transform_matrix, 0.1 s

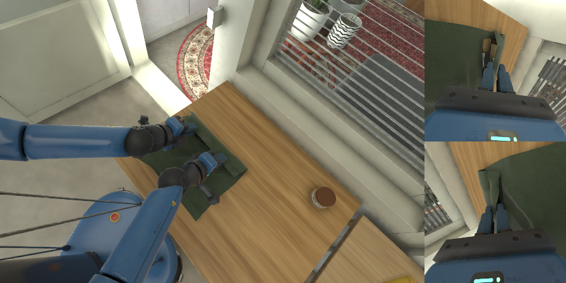R 521 -67 33, 79 1 -62, -62 -1 -79, 12. L 513 74 46, 79 4 -62, 62 3 79, 12. Base. Camera 293 -200 679, 35 27 -90, 76 -65 9
right matrix: 0.017 -0.616 0.788 0.521 -1.000 -0.009 0.015 -0.067 -0.002 -0.788 -0.616 0.033; gripper: 0.012
left matrix: -0.051 0.615 0.787 0.513 0.999 0.031 0.040 0.074 0.001 0.788 -0.616 0.046; gripper: 0.012
base: 0.000 0.000 0.000

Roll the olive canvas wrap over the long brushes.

right matrix: 0.017 -0.615 0.788 0.514 -1.000 -0.010 0.014 -0.068 -0.001 -0.789 -0.615 0.035
left matrix: -0.051 0.614 0.788 0.505 0.999 0.031 0.040 0.074 0.000 0.789 -0.615 0.049
